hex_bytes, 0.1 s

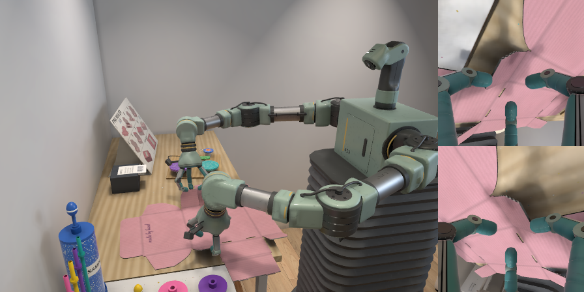R -104 622 1080, 9 92 -37, 72 20 66, 48, tips 0 -29 132, 31 18 133, -26 15 132. L -30 622 795, -11 92 37, -95 -20 22, 48, tips 0 30 133, 31 -18 133, -26 -15 133. Base. Camera 677, 0 38 93, 100 1 0

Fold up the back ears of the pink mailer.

7867BD8177F27F2805BCA8008008007EE7F57F880080080078F846803800800800BCB8008008007F480A800800800800800800800
